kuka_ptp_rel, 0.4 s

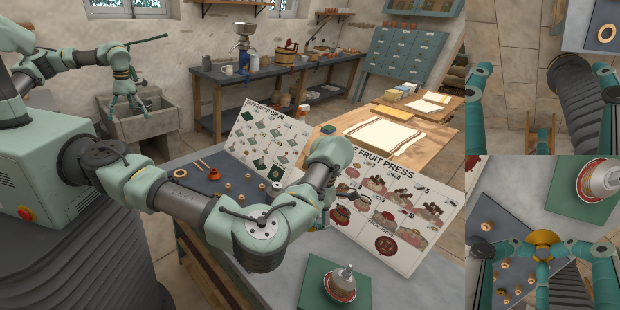R joints 99 106 -88 88 -136 124 -38, 222 -695 1025, 1 0 -100, -91 41 -1, 22, tips 0 -19 132, 17 10 132, -16 10 132. L joints 107 25 -90 93 -114 118 -60, 496 90 1125, 0 0 -100, 0 -100 0, 142, tips 0 82 147, 71 -41 147, -71 -41 147. Torso joints 401. Base. Camera -293 -593 1550, 81 22 -55, 28 -96 4

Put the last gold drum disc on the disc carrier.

R: PTP_REL {A1 -5.43, A2 0.76, A3 6.23, A4 -17.38, A5 -2.43, A6 0.56, A7 -19.16}
R: GRIP(7.3)
L: PTP_REL {A1 -0.08, A2 0.00, A3 -0.03, A4 -0.06, A5 -0.03, A6 -0.06, A7 -0.04}
